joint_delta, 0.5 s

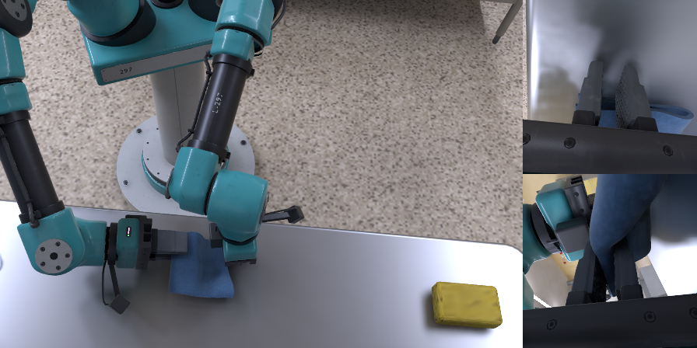R joints 11 50 75 69 67 -34, 733 -188 959, 29 94 -19, -6 -18 -98, 12. L joints -28 69 53 -19 68 -68, 759 -91 914, 0 0 -100, 97 -25 0, 16. Camera 1102 -242 1795, -46 24 -85, 37 93 7

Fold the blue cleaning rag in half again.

R512507497547541475498
